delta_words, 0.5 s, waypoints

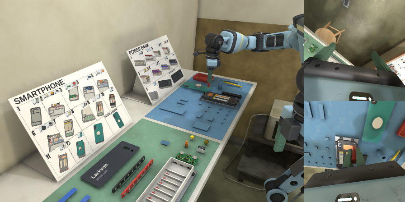R 306 499 1200, 0 100 0, 17 0 99, 11. L 317 377 416, 0 100 0, 8 0 -100, 110. Base. Camera 1418, 0 46 89, 100 0 0

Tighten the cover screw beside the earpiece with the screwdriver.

R right 0 cw 56 close 5 L right 0 B500500500
